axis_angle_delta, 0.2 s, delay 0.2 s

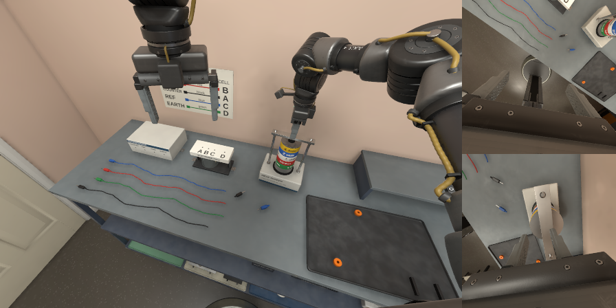R 655 -293 299, 0 0 -100, 91 -41 0, 42. L 454 59 529, 0 0 -100, 0 -100 0, 110. Base. Camera 131 -7 740, 69 -6 -72, -9 -100 0

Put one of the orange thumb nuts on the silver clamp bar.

right position: -10.0 0.9 -2.8; rotation: 0.01 0.01 1.00 25.1; gripper: 4.0
left position: -0.1 0.0 0.0
base: 0.0 0.0 0.0
